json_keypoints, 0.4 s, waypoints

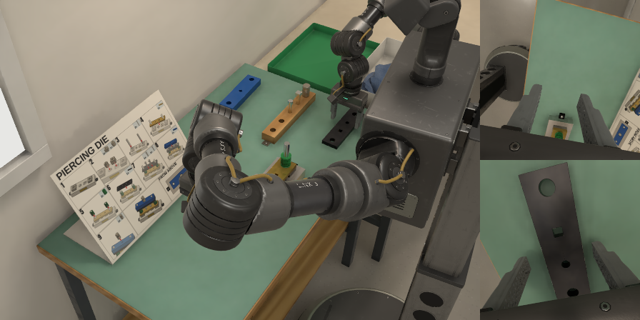R 300 -381 897, 0 0 -100, 99 -15 0, 78. L 389 370 1156, 0 -1 -100, 99 -13 0, 45. Base. Camera -41 1043 2119, 33 -63 -70, -89 -45 -2
{"right": {"points": [300.0, -381.2, 1017.5, 251.7, -374.1, 897.5, 348.4, -388.6, 897.5]}, "left": {"points": [388.9, 370.8, 1276.3, 421.7, 365.8, 1156.4, 356.8, 374.4, 1156.2]}, "base": [0.0, 0.0, 0.000]}

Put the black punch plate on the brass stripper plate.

{"right": {"points": [302.4, -384.4, 984.2, 254.1, -377.3, 864.2, 350.8, -391.7, 864.2]}, "left": {"points": [389.5, 369.7, 1276.4, 422.2, 365.4, 1156.4, 357.3, 374.0, 1156.3]}}
